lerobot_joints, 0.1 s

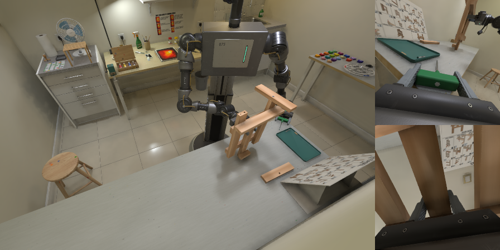R joints 27 8 -89 101 53 -23 13, 480 115 251, 83 56 1, -56 83 0, 48. L joints -31 31 -19 40 54 85 -111, 149 477 11, 88 -47 -5, -47 -88 0, 80. Torso joints 885. Base. Camera 1135 -186 975, -69 -6 -73, -7 100 -2
{"right_j1.pos": 26.8, "right_j2.pos": 7.6, "right_j3.pos": -89.0, "right_j4.pos": 100.8, "right_j5.pos": 53.1, "right_j6.pos": -23.5, "right_j7.pos": 13.1, "right_grip.pos": 43, "left_j1.pos": -31.1, "left_j2.pos": 31.0, "left_j3.pos": -19.0, "left_j4.pos": 39.8, "left_j5.pos": 54.2, "left_j6.pos": 84.7, "left_j7.pos": -111.2, "left_grip.pos": 73, "t1.pos": 885.4, "forward.pos": 0.0, "left.pos": 0.0, "turn_left.pos": 0.0}

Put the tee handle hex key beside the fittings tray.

{"right_j1.pos": 26.7, "right_j2.pos": 7.8, "right_j3.pos": -89.1, "right_j4.pos": 100.5, "right_j5.pos": 52.9, "right_j6.pos": -23.5, "right_j7.pos": 13.4, "right_grip.pos": 34, "left_j1.pos": -31.0, "left_j2.pos": 31.0, "left_j3.pos": -19.1, "left_j4.pos": 39.8, "left_j5.pos": 54.3, "left_j6.pos": 84.6, "left_j7.pos": -111.3, "left_grip.pos": 87, "t1.pos": 884.9, "forward.pos": 0.0, "left.pos": 0.0, "turn_left.pos": 0.0}
